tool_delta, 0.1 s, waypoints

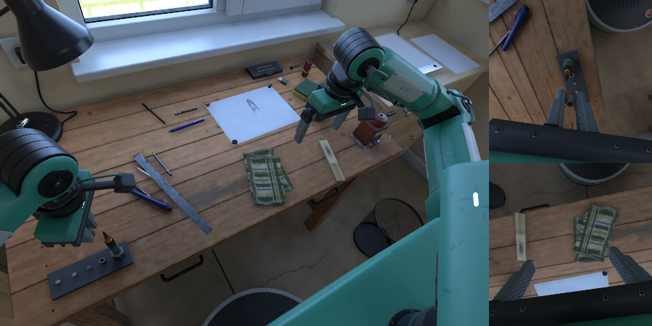R 250 470 462, 0 100 0, -87 0 -48, 110. L -215 515 196, 0 100 0, 8 0 -100, 16. Base. Camera 699, 11 80 59, 99 -14 0

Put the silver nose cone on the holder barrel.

R500500500500500500500 L504498501500500483494
